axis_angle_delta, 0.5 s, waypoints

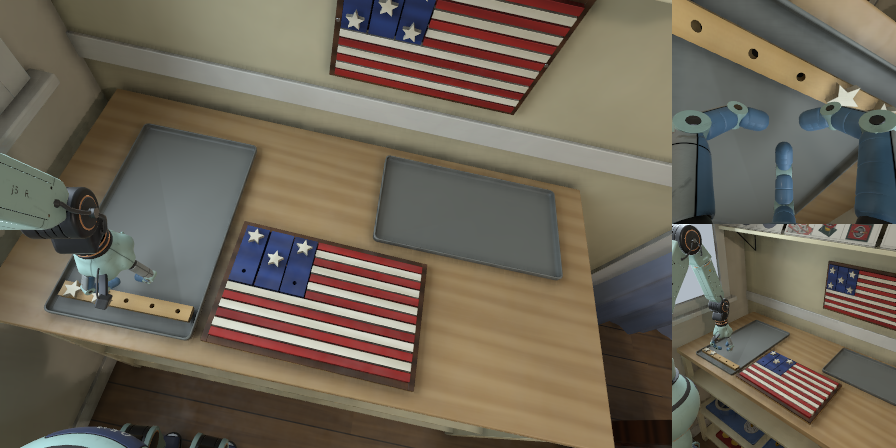R 374 55 892, 1 -1 -100, 12 99 -1, 33, tips 0 -24 133, 21 12 132, -21 12 133. Base. Camera 160 -308 1647, 47 -3 -88, 14 -99 10

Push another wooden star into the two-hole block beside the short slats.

position: -3.7 5.5 -1.5; rotation: 0.12 0.12 0.99 3.6; gripper: 3.3; thumb: 0.0 0.0 0.1; index: 0.0 0.0 0.0; middle: 0.0 0.0 0.0
base: 0.0 0.0 0.0
